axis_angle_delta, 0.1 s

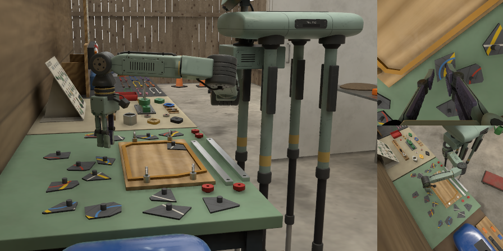R 683 245 67, -1 -1 -100, 60 80 -1, 26. Base. Camera 695 1623 428, -19 -96 -22, -98 20 0

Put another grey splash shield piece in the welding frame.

position: 2.2 0.7 0.0; rotation: 0.06 -0.10 0.99 5.8
base: 0.0 0.0 0.0
